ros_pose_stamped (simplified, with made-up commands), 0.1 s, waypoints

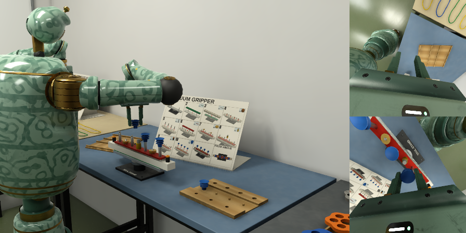R 392 -97 207, 1 -1 -100, -90 44 -1, 34. L 283 345 289, -1 0 -100, 98 18 -1, 37. Base. Camera -465 -1359 586, 63 74 -23, 76 -65 -1
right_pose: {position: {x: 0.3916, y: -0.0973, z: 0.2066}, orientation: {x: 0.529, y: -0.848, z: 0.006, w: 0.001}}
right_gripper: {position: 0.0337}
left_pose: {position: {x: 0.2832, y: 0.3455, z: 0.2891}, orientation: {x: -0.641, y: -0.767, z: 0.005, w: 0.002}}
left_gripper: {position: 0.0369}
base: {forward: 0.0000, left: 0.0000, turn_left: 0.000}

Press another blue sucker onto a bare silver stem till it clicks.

right_pose: {position: {x: 0.3831, y: -0.0867, z: 0.1846}, orientation: {x: 0.530, y: -0.848, z: 0.003, w: 0.001}}
right_gripper: {position: 0.0238}
left_pose: {position: {x: 0.2829, y: 0.3448, z: 0.2889}, orientation: {x: -0.643, y: -0.766, z: 0.007, w: 0.002}}
base: {forward: -0.0002, left: -0.0003, turn_left: 0.001}
